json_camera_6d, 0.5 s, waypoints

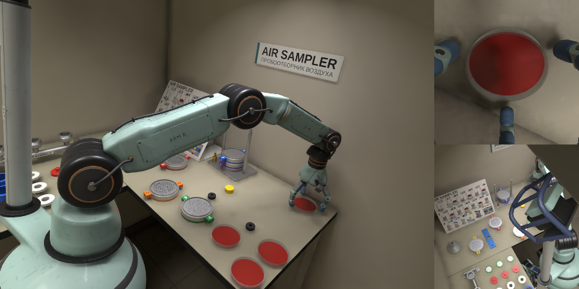R 322 204 945, -9 89 44, -78 -34 52, 102, tips 0 -59 147, 51 29 147, -51 30 147. Base. Camera 586, 10 -89 -43
{"arm": {"position": [0.322, 0.204, 0.945], "rotation": [-0.613, 0.293, -0.734, -0.784, -0.337, 0.521], "gripper": 0.102, "thumb": [0.000, -0.059, 0.147], "index": [0.051, 0.029, 0.147], "middle": [-0.051, 0.030, 0.147]}, "base": [0.000, 0.000, 0.000]}

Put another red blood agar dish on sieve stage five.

{"arm": {"position": [0.321, 0.212, 0.949], "rotation": [-0.614, 0.294, -0.733, -0.784, -0.337, 0.521], "gripper": 0.082, "thumb": [0.000, -0.047, 0.147], "index": [0.041, 0.023, 0.147], "middle": [-0.042, 0.024, 0.147]}, "base": [0.000, 0.000, 0.000]}
